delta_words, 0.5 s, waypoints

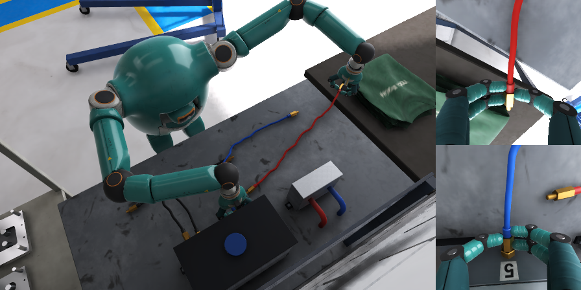R 12 955 310, 11 99 -12, 86 -3 51, 10, tips 0 -16 129, 12 10 130, -12 12 130. L 467 963 833, -1 99 15, -85 -9 52, 10, tips 0 16 129, 12 -10 130, -12 -12 130. Base. Camera 998, -4 86 52, 100 5 0

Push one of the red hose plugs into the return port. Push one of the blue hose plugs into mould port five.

R left 4 up 15 away 7 tipaway 0 open 12t500493500i500509500m500508500 L up 1 tipaway 0 close 10t500484490i500513492m500513493 B500500500
